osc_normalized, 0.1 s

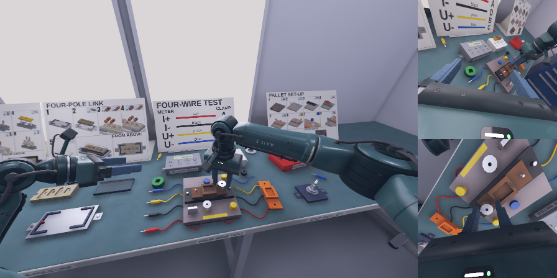R 476 31 70, 0 -1 -100, 21 98 -1, 35. L 415 312 165, 72 -56 -40, -48 -83 28, 110. Base. Camera 118 15 458, 85 14 -51, 17 -99 0

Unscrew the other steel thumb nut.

[0.001, 0.000, -0.005, 0.004, -0.004, -0.334, 0.36, 0.000, 0.000, 0.000, 0.000, 0.000, 0.000, -1.00, 0.000, 0.000, 0.000]
